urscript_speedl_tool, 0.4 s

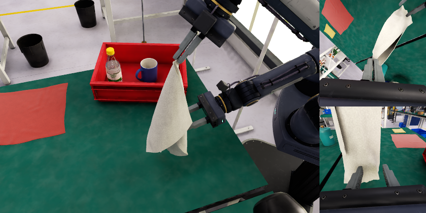R 88 623 494, -91 29 -29, -32 -6 95, 45. L 50 333 451, -55 82 -17, 77 41 -49, 2. Camera 791, 1 75 67, 100 -1 0

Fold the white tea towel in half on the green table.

speedl(in_tool([0.000, 0.000, 0.000, 0.00, 0.00, 0.00]), a=5) # right
rq_move(150) # right
speedl(in_tool([0.000, 0.000, 0.000, 0.00, 0.00, 0.00]), a=5) # left
rq_move(247) # left
